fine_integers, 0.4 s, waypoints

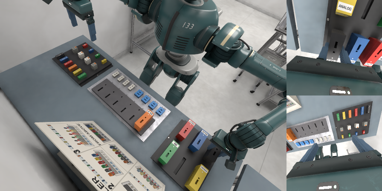R 422 -229 291, 0 0 -100, 0 -100 0, 110. L 335 458 54, 0 0 -100, 0 -100 0, 34. Base. Camera 689 271 668, -46 -29 -84, -66 74 11
42236,-22938,29083,31414,0,-2,11000,33454,45836,5354,-31389,9,5,3384,0,0,0

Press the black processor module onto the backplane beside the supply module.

42225,-22950,29083,31416,1,2,11000,33680,45164,11655,-31386,14,19,0,-6,-5,0
